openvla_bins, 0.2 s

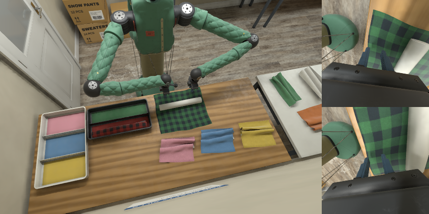R 33 -113 1417, -1 43 90, 21 89 -42, 34. L 262 -157 1437, -1 42 91, 21 89 -41, 32. Base. Camera 1272, 1 -43 -90

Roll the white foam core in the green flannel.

128 129 133 128 128 128 87 128 130 133 128 128 128 74 128 128 128
